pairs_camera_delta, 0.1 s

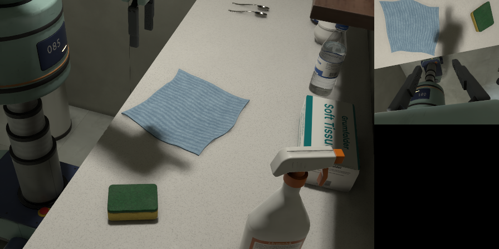R -91 -181 831, -7 75 66, -31 61 -73, 64. Camera 670, 7 -75 -66

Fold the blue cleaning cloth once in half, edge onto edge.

position x=+36 y=+0 z=+51 rotation rx=-0.2 ry=+2.4 rz=+2.1 grip=-17
